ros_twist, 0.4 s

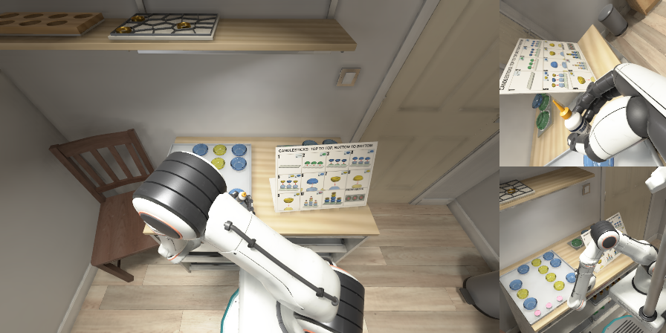R 428 190 128, 95 -26 -16, -30 -89 -33, 28, tips 21 41 177, 34 90 178, 9 91 178, -14 60 84, -30 58 76. Base. Head 0 50. Camera 17 158 828, 64 0 -77, 0 -100 0

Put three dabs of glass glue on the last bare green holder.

twist: {linear: {x: 0.028, y: -0.045, z: 0.025}, angular: {x: 0.42, y: -0.42, z: -0.30}}
gripper: {position: 0.014}
thumb: {thumb_x: 0.000, thumb_y: 0.000, thumb_z: 0.000}
index: {index_x: 0.000, index_y: 0.000, index_z: 0.000}
middle: {middle_x: 0.000, middle_y: 0.000, middle_z: 0.000}
ring: {ring_x: 0.000, ring_y: 0.000, ring_z: 0.000}
little: {little_x: 0.000, little_y: 0.000, little_z: 0.000}
cmd_vel: {linear: {x: 0.000, y: 0.000}, angular: {z: 0.000}}
head: {pan: 0.00, tilt: 0.00}
